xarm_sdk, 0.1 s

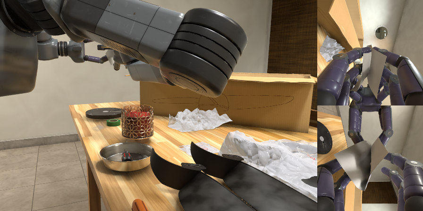R 539 -112 326, 79 61 0, 0 0 100, 66, tips 22 -47 176, 22 39 176, -22 39 176, -22 -37 176. L 575 -53 329, 62 -79 0, 0 0 100, 0, tips 22 12 175, 22 -7 174, -22 -10 174, -22 9 174. Camera -379 -660 296, 91 38 -18, 39 -92 0
right.set_servo_cartesian([538.9, -112.3, 326.3, 90.3, 0.1, 127.7])
right.set_gripper_position(371)
right.move_thumb(22.5, -46.6, 176.3)
right.move_index(22.1, 38.6, 176.4)
right.move_middle(-22.1, 39.4, 176.1)
right.move_ring(-22.1, -37.2, 176.2)
left.set_servo_cartesian([574.6, -53.1, 329.0, 90.0, 0.0, 38.0])
left.set_gripper_position(0)
left.move_thumb(22.1, 11.8, 174.7)
left.move_index(22.1, -6.6, 173.6)
left.move_middle(-22.1, -9.7, 174.3)
left.move_ring(-22.1, 8.7, 174.3)

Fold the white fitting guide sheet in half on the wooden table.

right.set_servo_cartesian([538.4, -111.0, 328.1, 90.3, 0.1, 127.7])
right.set_gripper_position(327)
right.move_thumb(22.5, -42.0, 176.3)
right.move_index(22.1, 33.1, 176.4)
right.move_middle(-22.1, 34.8, 176.1)
right.move_ring(-22.1, -32.6, 176.1)
left.set_servo_cartesian([574.6, -53.0, 328.8, 90.0, 0.0, 38.0])
left.move_thumb(22.2, 0.3, 169.3)
left.move_index(22.1, 8.7, 166.2)
left.move_middle(-22.1, 8.1, 166.1)
left.move_ring(-22.1, -8.6, 165.7)
